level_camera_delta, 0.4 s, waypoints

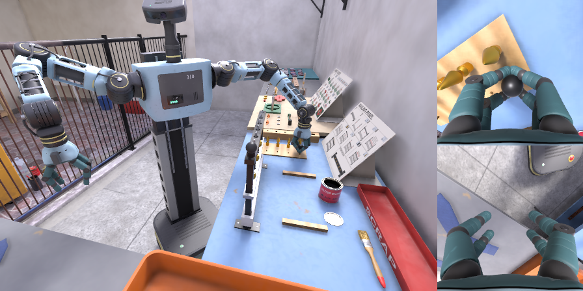R -466 396 531, 0 100 0, 93 0 36, 59, tips 19 -38 131, 19 37 131, -19 37 131, -19 -37 131. L 434 587 1029, 0 100 0, 71 0 -71, 0, tips 19 6 129, 19 -5 128, -19 3 124, -19 11 130. Base. Camera 618, -1 47 88, 100 3 0

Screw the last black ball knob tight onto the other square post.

R498500502500500500501t500500500i500500500m500500500r500500500 L497460503500500500500t499491496i500511495m500504499r500483492 B500500501
